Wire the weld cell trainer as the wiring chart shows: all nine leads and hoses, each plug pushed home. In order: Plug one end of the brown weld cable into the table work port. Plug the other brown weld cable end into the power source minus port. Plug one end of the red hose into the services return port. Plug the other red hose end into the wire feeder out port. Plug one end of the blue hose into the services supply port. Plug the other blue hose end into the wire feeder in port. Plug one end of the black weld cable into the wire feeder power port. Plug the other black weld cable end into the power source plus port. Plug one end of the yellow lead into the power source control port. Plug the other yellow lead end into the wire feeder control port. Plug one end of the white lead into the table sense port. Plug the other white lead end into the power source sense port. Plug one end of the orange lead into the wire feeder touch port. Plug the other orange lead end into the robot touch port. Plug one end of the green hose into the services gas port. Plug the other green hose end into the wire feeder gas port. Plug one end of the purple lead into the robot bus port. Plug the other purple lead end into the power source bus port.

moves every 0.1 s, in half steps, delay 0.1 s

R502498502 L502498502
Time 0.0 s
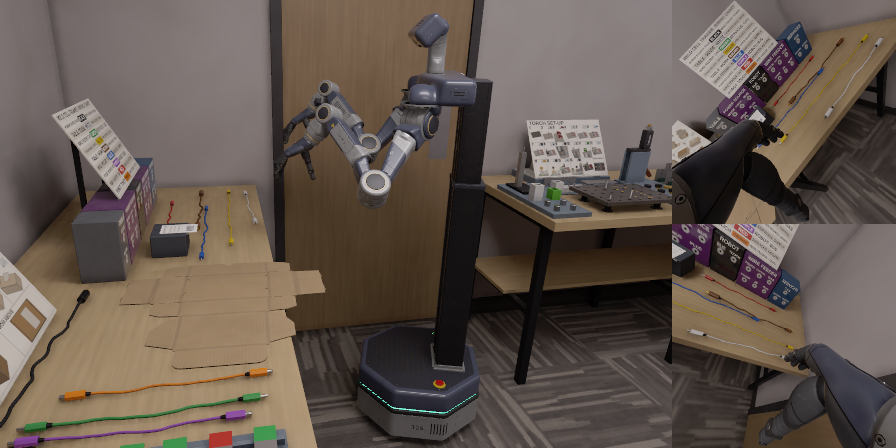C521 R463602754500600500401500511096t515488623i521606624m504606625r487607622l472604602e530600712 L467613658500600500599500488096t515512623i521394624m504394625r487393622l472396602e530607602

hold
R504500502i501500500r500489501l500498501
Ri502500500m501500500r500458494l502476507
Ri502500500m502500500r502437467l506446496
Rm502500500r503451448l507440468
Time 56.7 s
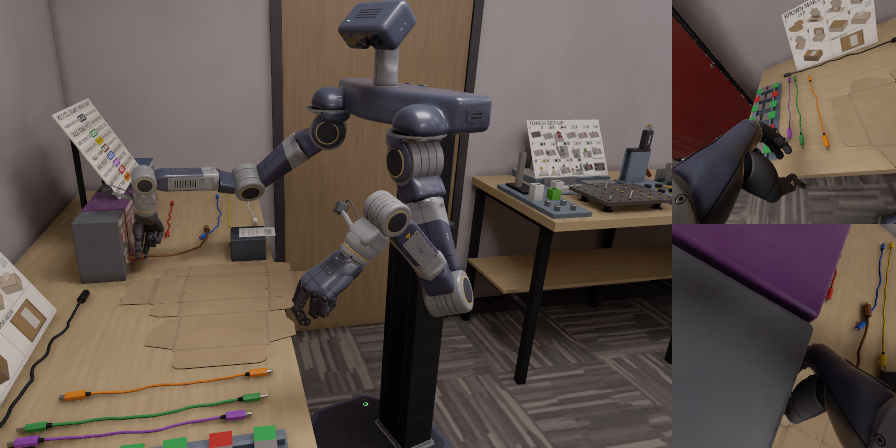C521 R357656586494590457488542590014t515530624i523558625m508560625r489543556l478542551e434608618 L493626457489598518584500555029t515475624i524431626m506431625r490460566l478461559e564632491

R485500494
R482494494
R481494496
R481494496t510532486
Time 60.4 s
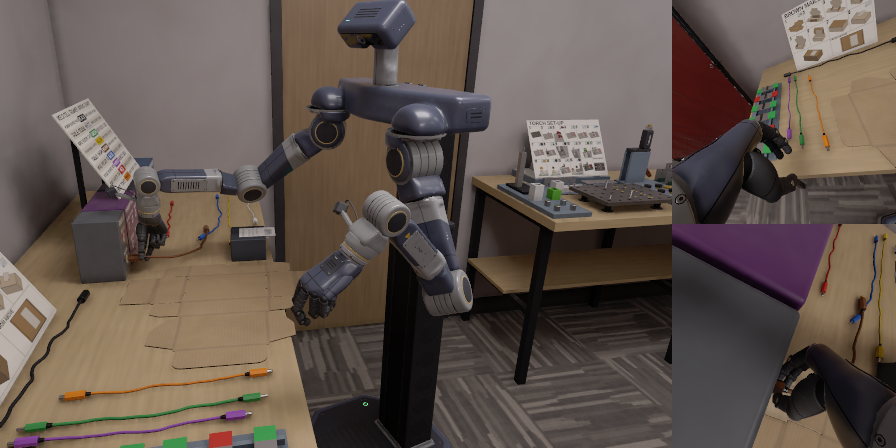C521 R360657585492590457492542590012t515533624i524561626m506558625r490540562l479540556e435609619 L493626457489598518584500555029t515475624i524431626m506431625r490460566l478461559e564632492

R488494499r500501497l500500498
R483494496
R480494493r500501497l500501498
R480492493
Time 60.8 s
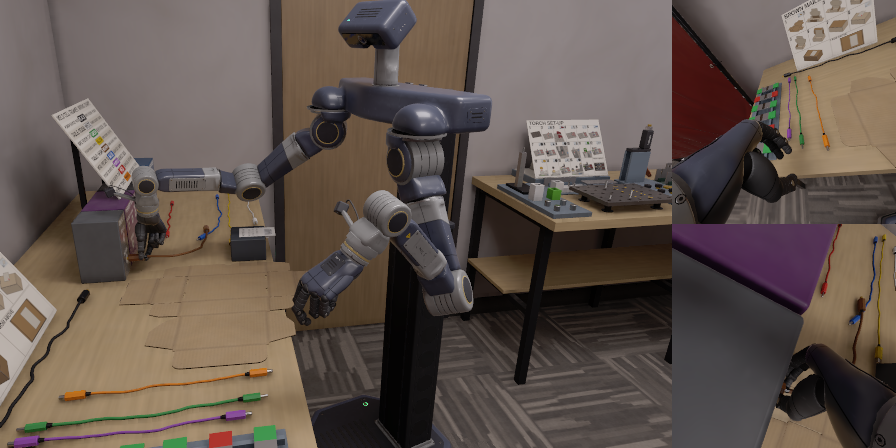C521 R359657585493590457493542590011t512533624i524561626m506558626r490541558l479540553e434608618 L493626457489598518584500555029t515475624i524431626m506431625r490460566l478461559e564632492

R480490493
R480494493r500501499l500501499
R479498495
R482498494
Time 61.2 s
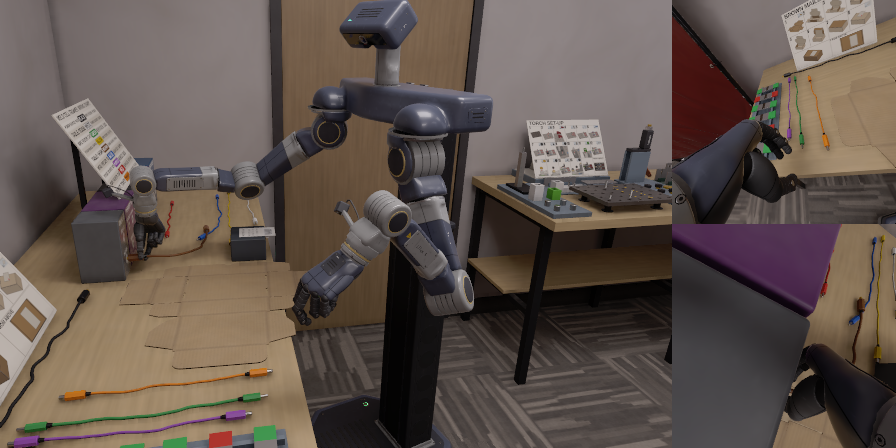C521 R358657585493590457493542590011t511534624i524561626m505558626r490542557l478541552e433606616 L493626457489598518584500555029t515475624i524431626m506431625r490460566l478461559e564632491

R486492495
R494492498
R500494500
R502496501
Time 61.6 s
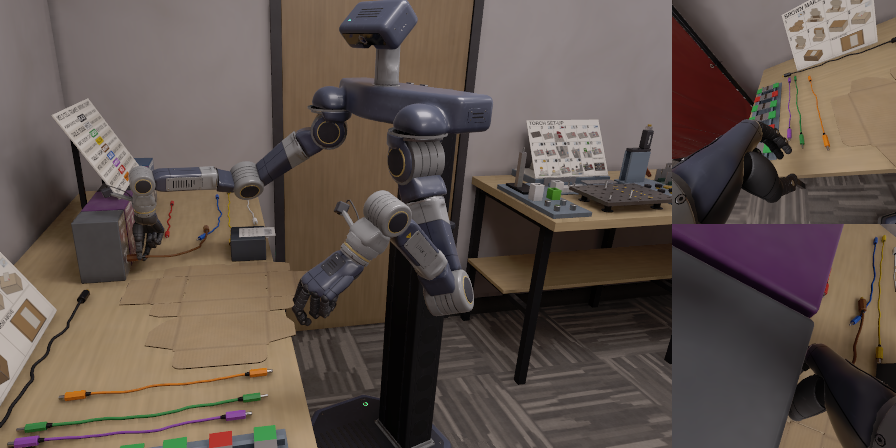C521 R358657585493590457493542590011t512534624i524562626m505558626r490542556l478542551e433607616 L493626457489598518584500555029t515475624i524431626m506431625r490460566l478461559e564632491

hold
hold
R502496501
R504496501r499501500
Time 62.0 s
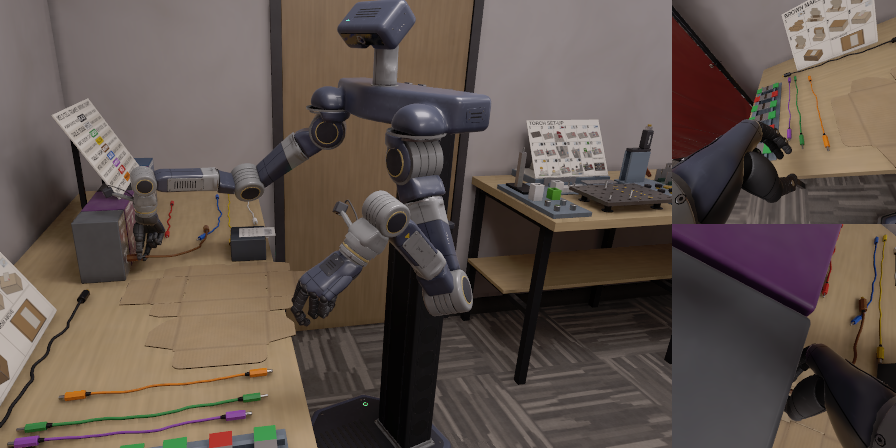C521 R358657585492590457492542590011t512533624i524562626m506558626r490542556l478542551e434608617 L493626457489598518584500555029t515475624i524431626m506431625r490460566l478461559e564632491

Rt504516494i498491496m500494496r500500501l500499501
R503496502t503502499i499500499m500503499r500498506l501497503
Rt502493500i500506499m500509499l501498507
Rt502491501i500506500m500510500r500499507
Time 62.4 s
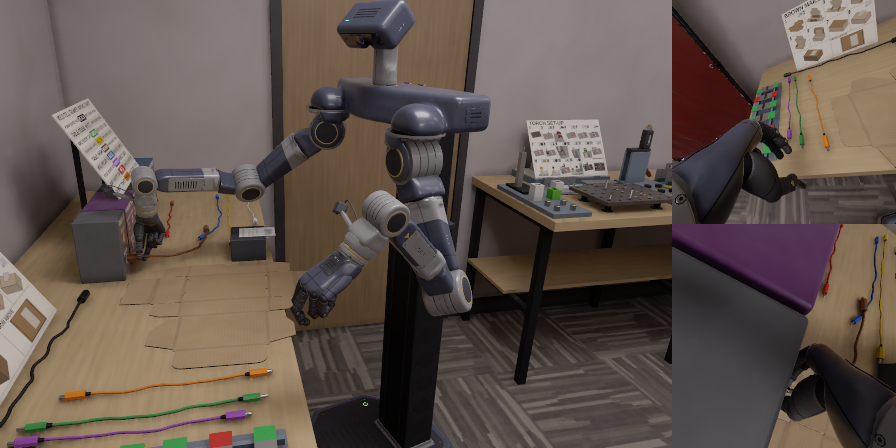C521 R358657585492590457492542590013t513533624i524563626m506559625r490541558l478540553e434608618 L493626457489598518584500555029t515475624i524431626m506431625r490460566l478461559e564632492

R503498502t501492501i500506500m500508501r500500505l500500504
Rt500497500i500502500m500503500r500500502
Rr500500502l500500501
Rm500499500r500500501
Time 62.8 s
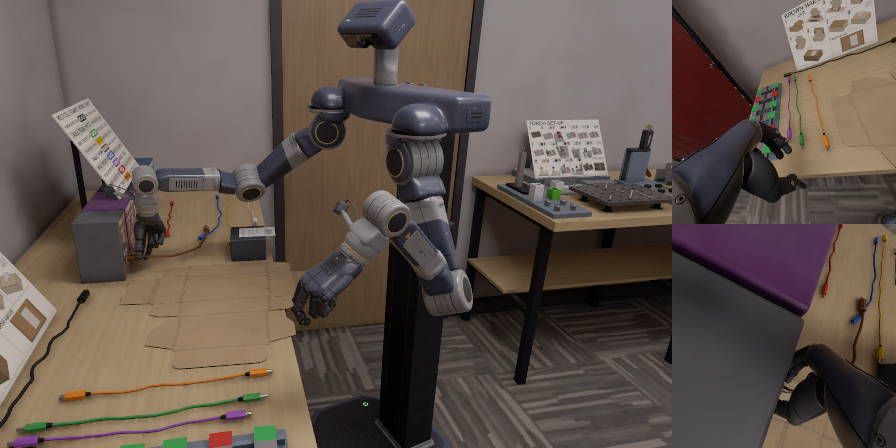C521 R358656585492590457492542590029t515525624i524569625m506569625r490540565l479539559e434608618 L493626457489598518584500555029t515475624i524431626m506431625r490460566l478461559e564632492

hold
R503494502
R504486508
R508476513
R520460517502496501500
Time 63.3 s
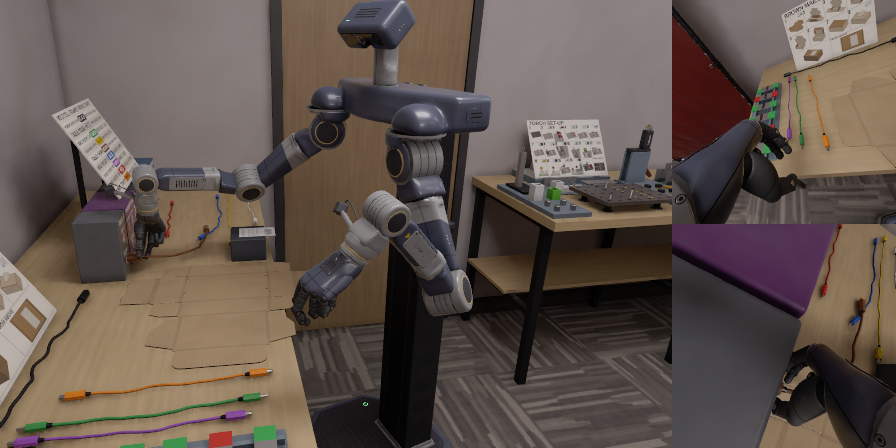C521 R359655585492590457492542590028t515525624i524569625m506568625r490540566l479539559e435608618 L493626457489598518584500555029t515475624i524431626m506431625r490460566l478461559e564632492

R534446514504492505500
R555436512506486509500e521518540
R570434508507480510500
R564444504507480507500
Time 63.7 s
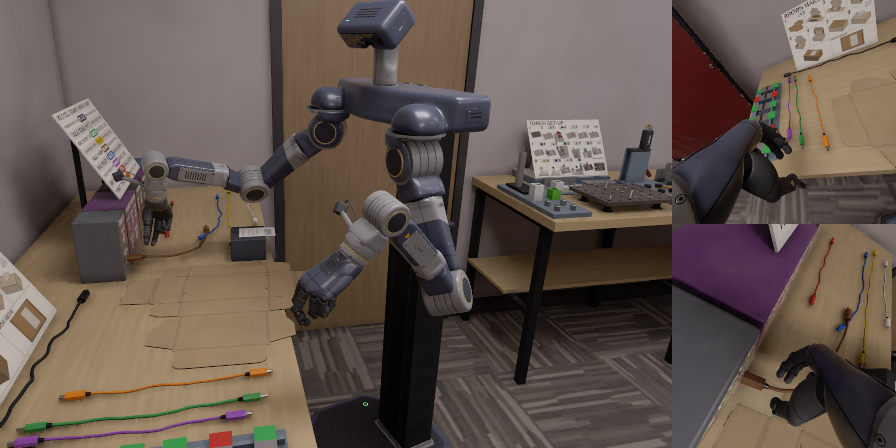C521 R366644588491591459485539591028t515525624i524569625m506568625r490540566l479539559e438611625 L493626457489598518584500555029t515475624i524431626m506431625r490460566l478461559e564632492

R549460500505484506500
R530478499502490504500
R514490500502496501500
R506494502
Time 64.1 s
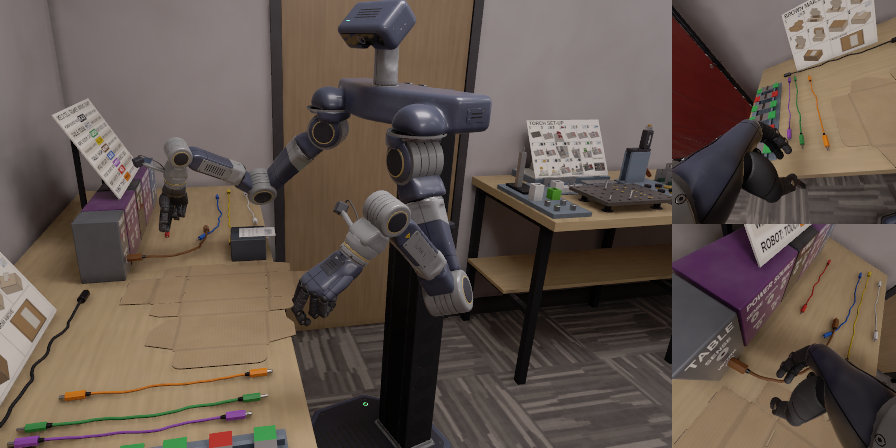C521 R377635589490592461472535589028t515525624i524569625m506568625r490540566l479539559e442615629 L493626457489598518584500555029t515475624i524431626m506431625r490460566l478461559e564632491

hold
hold
hold
L497474493
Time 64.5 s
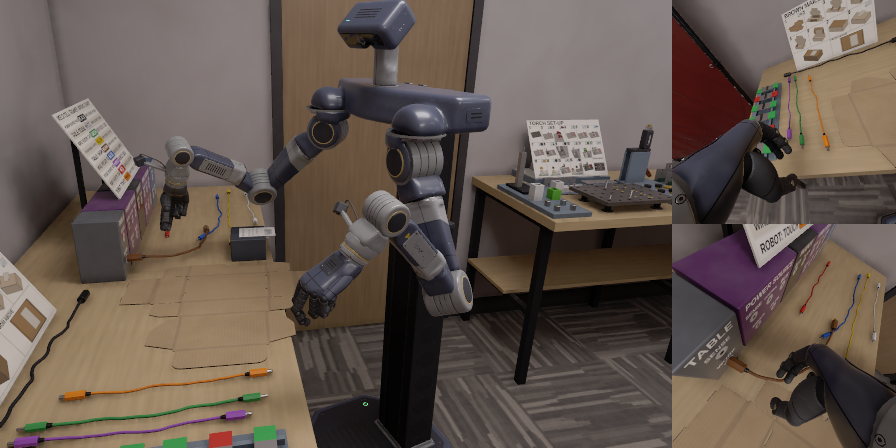C521 R377634589490592462472534590028t515525624i524569625m506568625r490540566l479539559e442615630 L493626457489598518584500555029t515475624i524431626m506431625r490460566l478461559e564632491

R502498501 L492444484
L487418476
L487402471e497418387
L483392468e514390387
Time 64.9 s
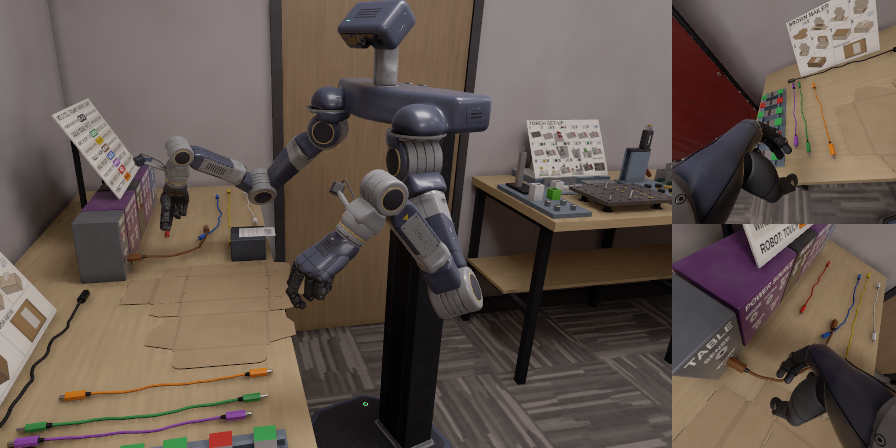C521 R377634589490592462472534590028t515525624i524569625m506568625r490540566l479539559e442614630 L491613452489598518584500555029t515475624i524431626m506431625r490460566l478461559e565625477

L484394471e520380404
L486412478e512400432
L492434484e511422457
L496462492499500502500e508456479
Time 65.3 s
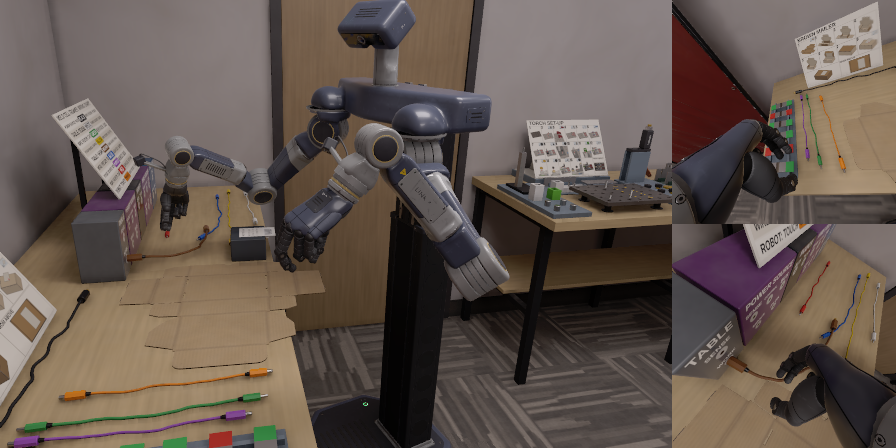C521 R377634589490592462472534590028t515525624i524569625m506568625r490540566l479539559e442614630 L487592446489598518584499555029t515475624i524431626m506431625r490460566l478461559e567601457

Le503486495
hold
hold
hold
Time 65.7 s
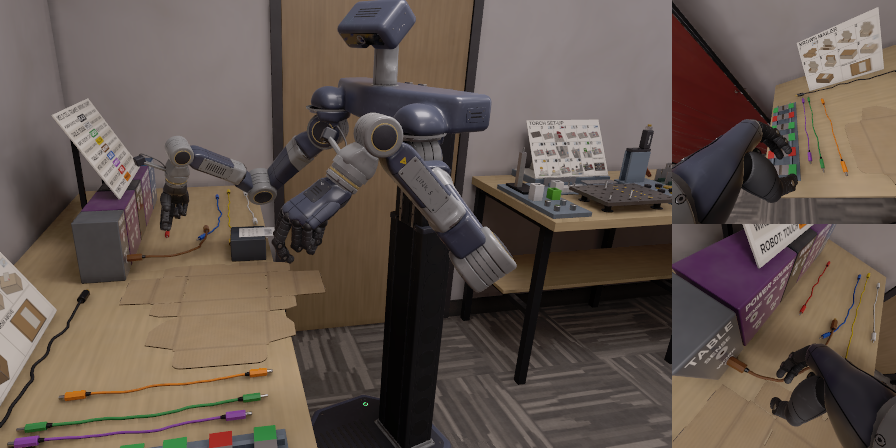C521 R377634589490592462472534590028t515525624i524569625m506568625r490540566l479539559e442614630 L487589446489598517584500555029t515475624i524431626m506431625r490460566l478461559e569595454

hold
B500497498
B498488493
B496475485
B494463477
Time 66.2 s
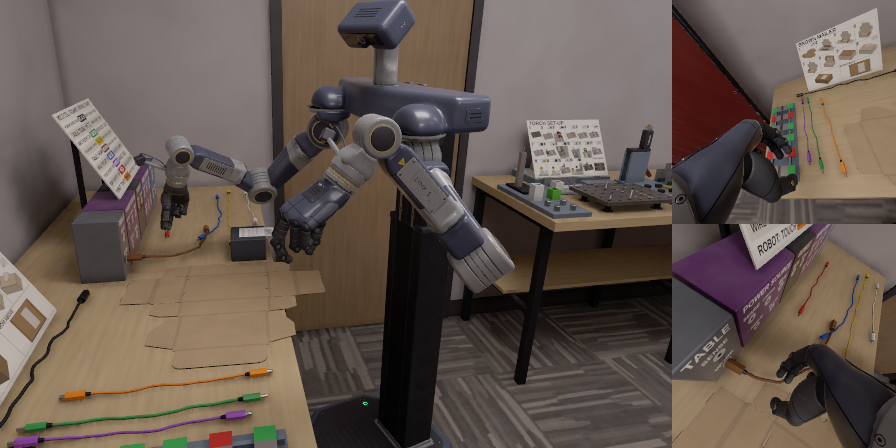C521 R377634591490592462473534590028t515525624i524569625m506568625r490540566l479539559e442614632 L485590447489598518584500554029t515475624i524431626m506431625r490460566l478461559e567595456

L496492517 B493453471
B491445466
B490440463
B489439462
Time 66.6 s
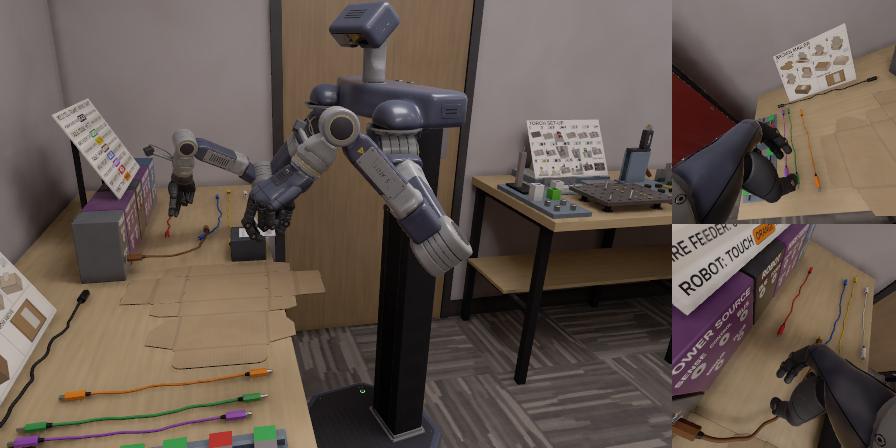C521 R372635625487592463481534592028t515525624i524569625m506568625r490540566l479539559e441614660 L468589472490598518589500546029t515475624i524431626m506431625r490460566l478461559e550595473

B490441463
B491445465
B492452470
B493461476
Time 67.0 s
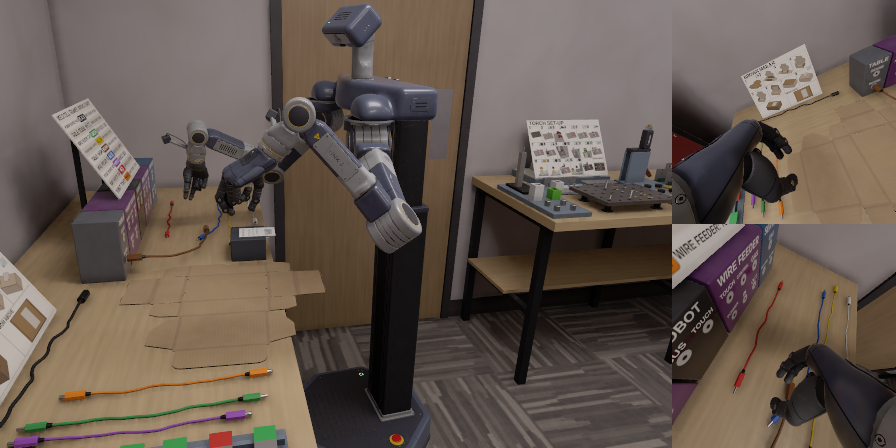C521 R371634669483592464491535593028t515525624i524569625m506568625r490540566l479539559e443614695 L449589506492598519593500536029t515475624i524431626m506431625r490460566l478461559e531595497

B495473483
B498486490
B500493495
B502489493
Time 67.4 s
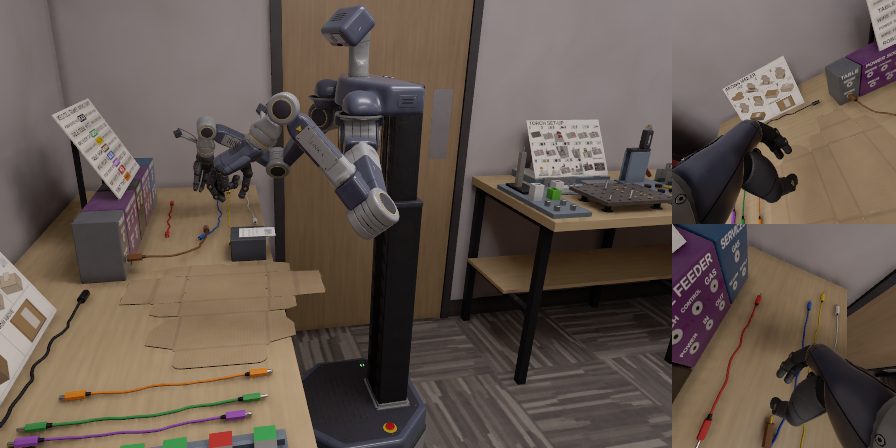C521 R373635691481592465496535594028t515525624i524569625m506568625r490540566l479539559e446614712 L441589524494598519595500531029t515475624i524431626m506431625r490460566l478461559e523595510

B503477486
B504463478
B505452471
B506445466
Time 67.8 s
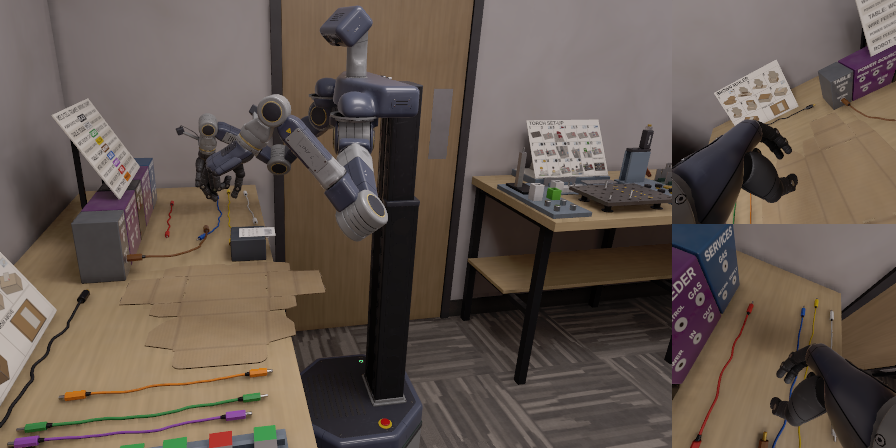C521 R372634703479592467500533594028t515525624i524569625m506568625r490540566l479539559e446614725 L434590533494598521596500527029t515475624i524431626m506431625r490460566l478461559e514595519

B506441463
B505439463
B505439463
B505443465
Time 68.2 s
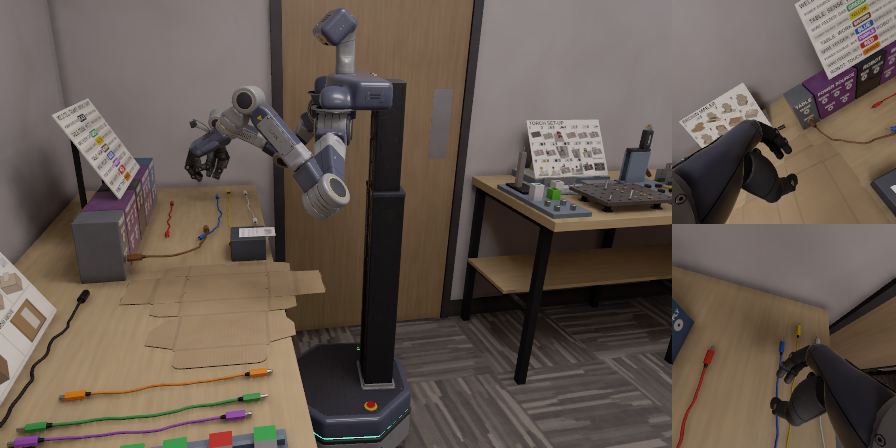C521 R373635747476592469510534593028t515525624i524569625m506568625r490540566l479539559e449614757 L415589571497598520599500516029t515475624i524431626m506431625r490460566l478461559e494595545

B505450468
B504458473
B504468480
B503480488
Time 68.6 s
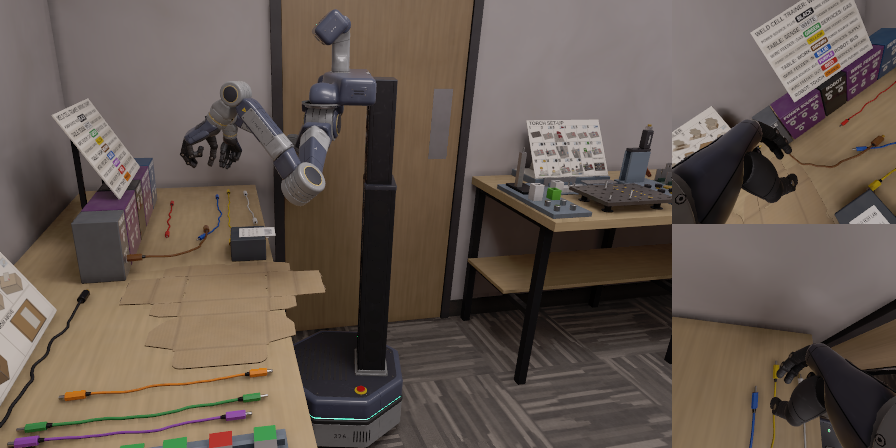C521 R378635783473592471519535592028t515525624i524569625m506568625r490540566l479539559e455614786 L403589605499598520600500506029t515475624i524431626m506431625r490460566l478461559e479595570

hold
hold
hold
hold
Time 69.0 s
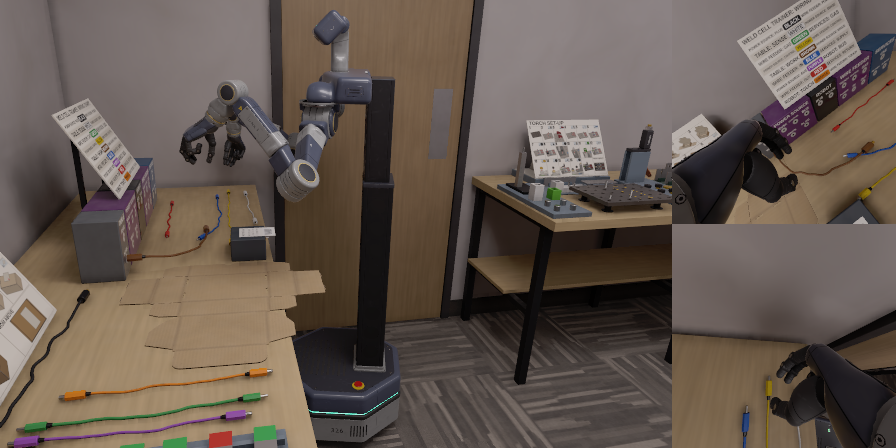C521 R380634790472592472521535591028t515525624i524569625m506568625r490540566l479539559e456614792 L401589611499598520600500504029t515475624i524431626m506431625r490460566l478461559e476595576

hold
hold
hold
hold
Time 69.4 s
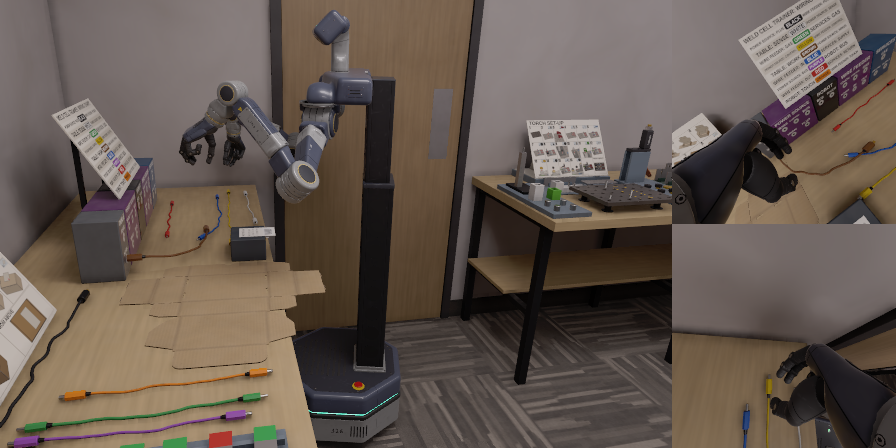C521 R380634790472592472521534591028t515525624i524569625m506568625r490540566l479539559e456614792 L401589611499598521600500504029t515475624i524431626m506431625r490460566l478461559e476595576

hold
L499520516500496502500
L495542538500492502500
L489562557500490502500
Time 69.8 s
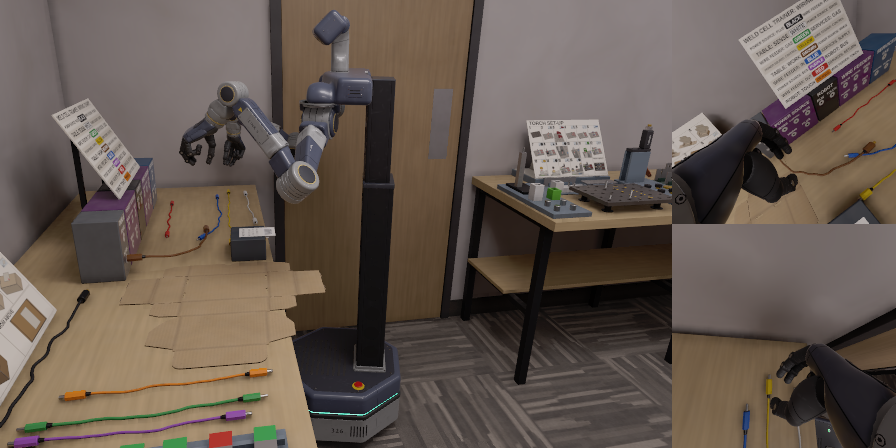C521 R380634790472592472521534591028t515525624i524569625m506568625r490540566l479539559e456614792 L400591612498598521600501506029t515475624i524431626m506431625r490460566l478461559e476597577

L486578567498486504500
L487588575497484506500e499558538
L487590581499484506500e496558544
L485592581499484506500e494558550
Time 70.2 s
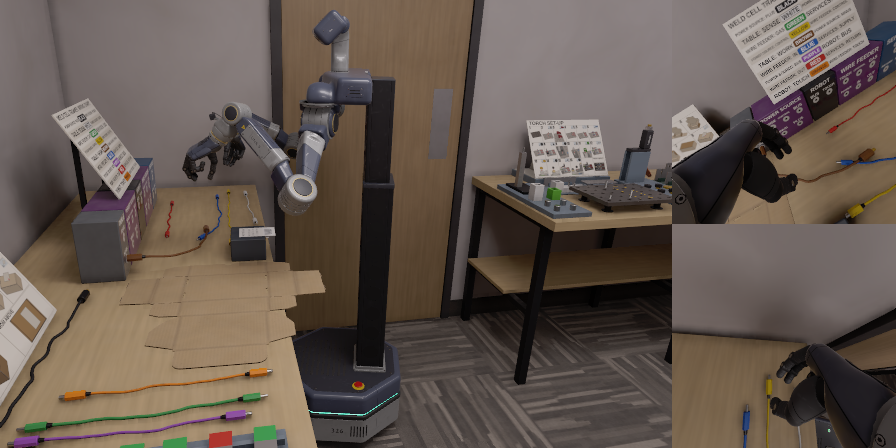C521 R379634790472592472521534591028t515525624i524569625m506568625r490540566l479539559e456614792 L397608626494598519599503515029t515475624i524431626m506431625r490460566l478461559e475608584

L485594581497482506500e491556555
L485592579497482506500e491552557
L483590575497484506500e493546558
L486586567498486504500e495540554
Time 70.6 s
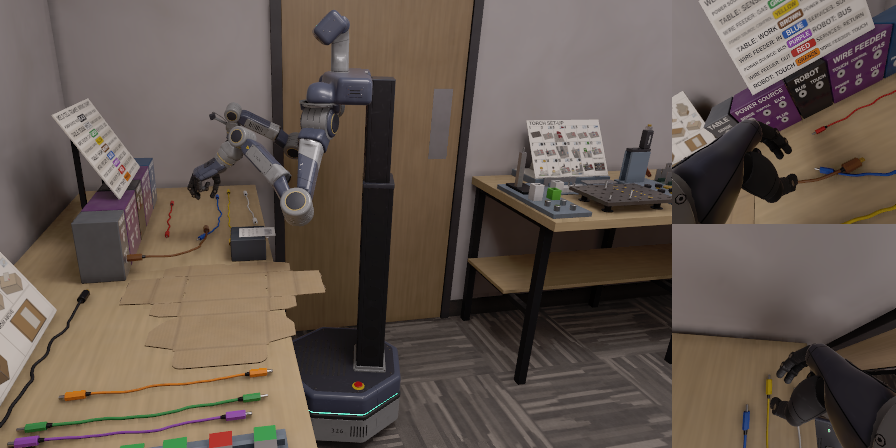C521 R380634790472592472521534591028t515525624i524569625m506568625r490540566l479539559e456614792 L393629644488598518596506528029t515475624i524431626m506431625r490460566l478461559e474620595

L489582559498488504500e498534548
L490574549498488504500e500528542
L492564541498490504500e499522536
L495548530498494502500
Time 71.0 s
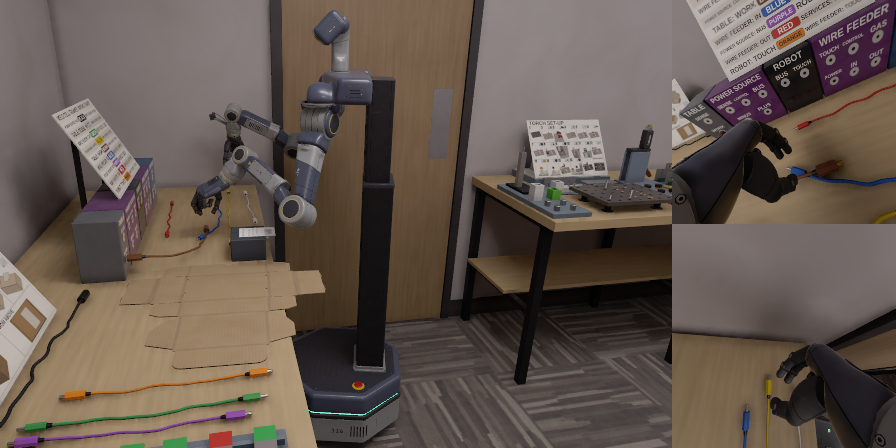C521 R380634790472592472521534591028t515525624i524569625m506568625r490540566l479539559e456614792 L390647657484598515592509537029t515475624i524431626m506431625r490460566l478461559e473628606

L498534520500496502500
L499518510
L500508504
L500502500500498500500
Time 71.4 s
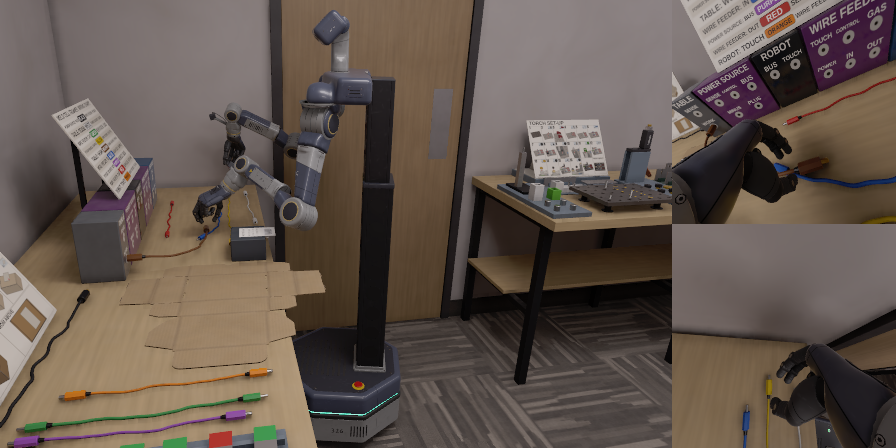C521 R380634790472592472521534591028t515525624i524569625m506568625r490540566l479539559e456614792 L388655663483598513591511540029t515475624i524431626m506431625r490460566l478461559e474631611

L502500500
hold
hold
L493514509500508500500
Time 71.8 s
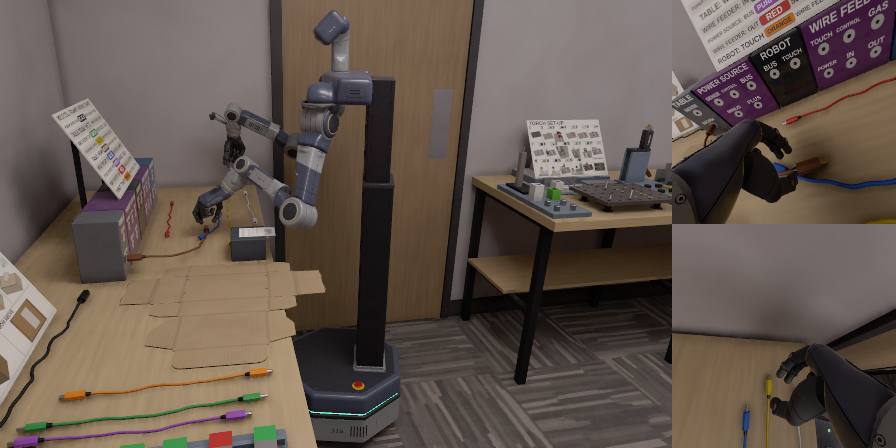C521 R380634790472592472521534591028t515525624i524569625m506568625r490540566l479539559e456614792 L388656663483598513591511541029t515475624i524431626m506431625r490460566l478461559e473631611

L486528519500516500500
L488532517500514502500
L493532509500508502500
L492524501500504500500
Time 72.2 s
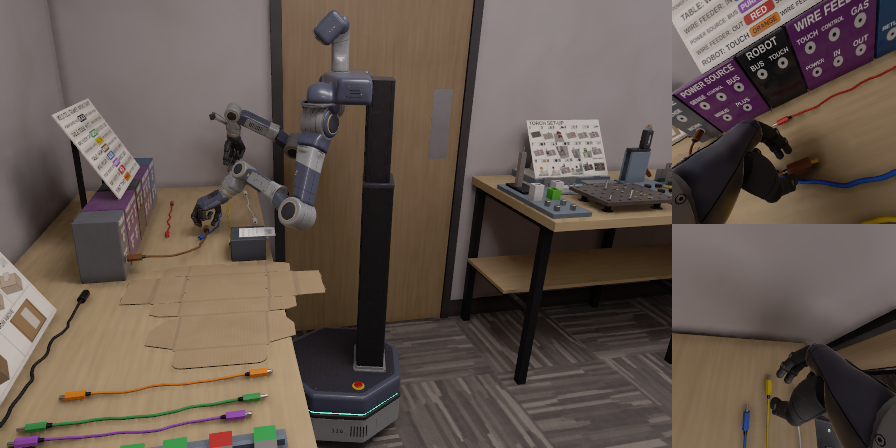C521 R380634790472592472521534591028t515525624i524569625m506568625r490540566l479539559e456614792 L386661666483598514594511533029t515475624i524431626m506431625r490460566l478461559e473631611

L488514497
L486508495e486494497
L488508495e488494495
L492512497t500499500
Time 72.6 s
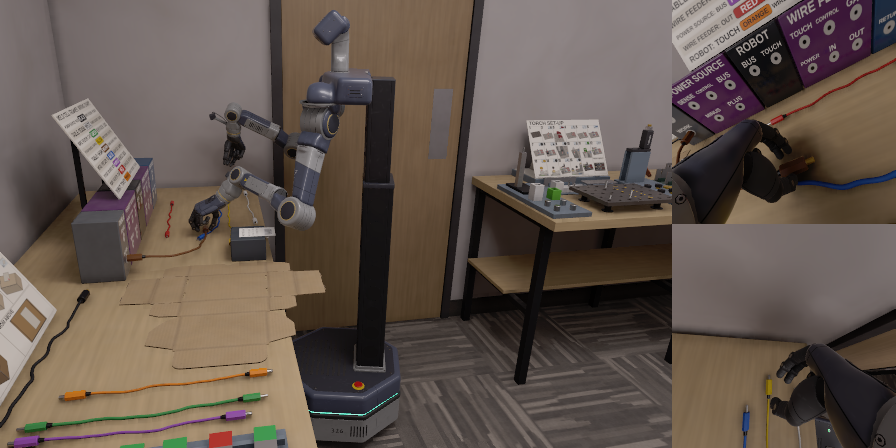C521 R380634790472592472521534591028t515525624i524569625m506568625r490540566l479539559e456614792 L383665666484598514594511532029t515476624i524431626m506431625r490460566l478461559e471630611

L498516498
L500518498t501495500i500506500m500505500
hold
Lt501501501i500506500m500505500
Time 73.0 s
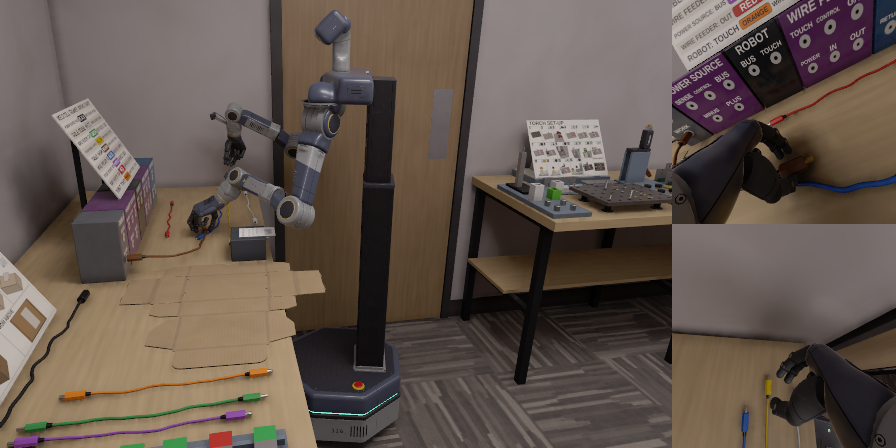C521 R380634790472592472521534591028t515525624i524569625m506568625r490540566l479539559e456614792 L383665666484598515594511532028t514476624i524433626m506432625r490460566l478461559e471630611

Li500506500m500505500
Lt501501500i500506500m500505500
Li500507500m500505500
Li500507499m500505500
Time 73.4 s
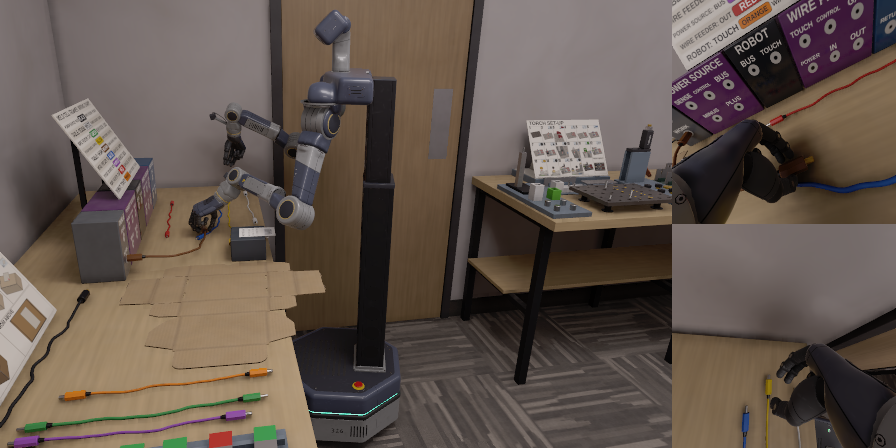C521 R380634790472592472521534591028t515525624i524569625m506568625r490540566l479539559e456614792 L382665666484598515594510531021t514476624i524441626m506439625r490460566l478461559e471630610

Lm500505500
L500516498i499501500m500505500
Li499500500m500505500
Lt501492499i498505498m500503498r500500499
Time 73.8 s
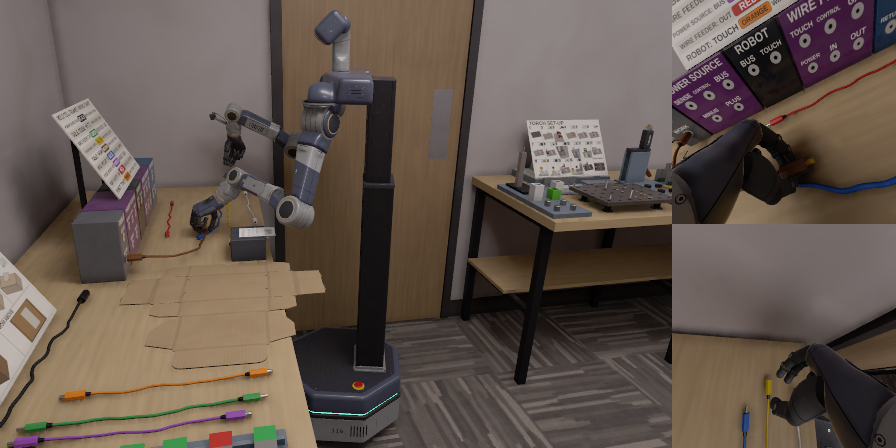C521 R380634790472592472521534591028t515525624i524569625m506568625r490540566l479539559e456614792 L382665666484598515594510531018t514477624i525445626m506444626r490460566l478461559e470630610

Lt501484498i498510497m500507496r500500497l501500498
Lt502478495i497512495m499510494
Lr500500497l501500497
Lt502478495i497512496m499510495r500500497
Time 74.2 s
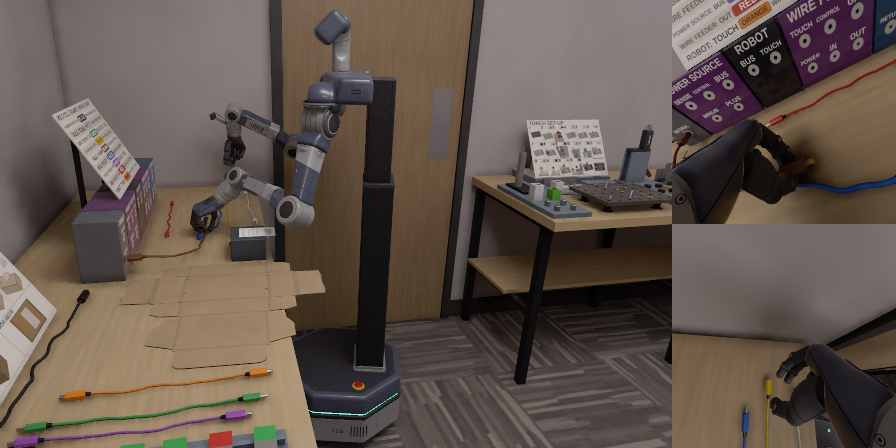C521 R380634790472592472521534591028t515525624i524569625m506568625r490540566l479539559e456614792 L382665666484598515594510531015t514476624i524446626m506445625r490460564l479460558e470630610

Li498512496r500500497l500500498
Lt503478494r500500497l500500498
Lt503477494i497513495m500512495r500500497l500499498
L500516498
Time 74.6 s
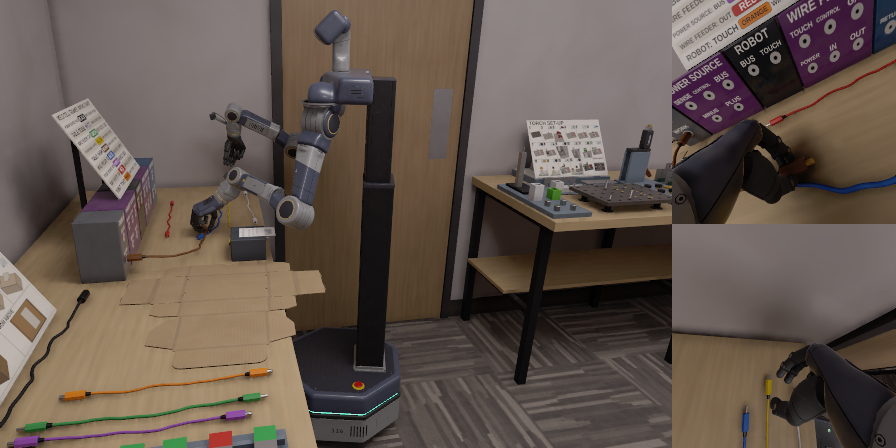C521 R380634790472592472521534591028t515525624i524569625m506568625r490540566l479539559e456614792 L382665666484598515594510531015t514476624i524447626m506446625r490460560l479460555e470630611

Li497514495r500499498l500499498
hold
L500508496t503475494i497514495m498512494l500499498
L503496494r499499499
